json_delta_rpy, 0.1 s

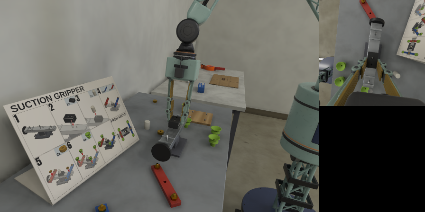R 400 -658 129, 14 0 -99, -1 -100 0, 39. Base. Camera 1178 -485 500, -88 -28 -38, -33 94 6

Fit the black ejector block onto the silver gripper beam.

{"arm": {"position": {"x": 0.4, "y": -0.7, "z": -1.9}, "grip": 0.16}}
